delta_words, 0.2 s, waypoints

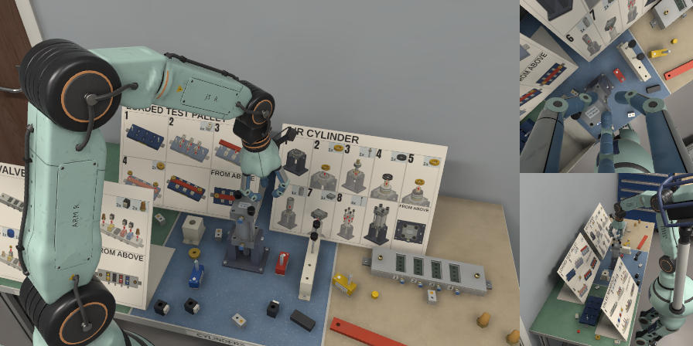R 13 730 753, 13 99 9, 13 7 -99, 29, tips 0 -23 147, 19 11 147, -20 12 146. Base. Camera 979, 0 67 74, 100 0 0

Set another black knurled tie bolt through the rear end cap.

R right 41 down 21 near 16 ccw 16 tipright 7 open 1t500501499i500500500m500499500 B500500500
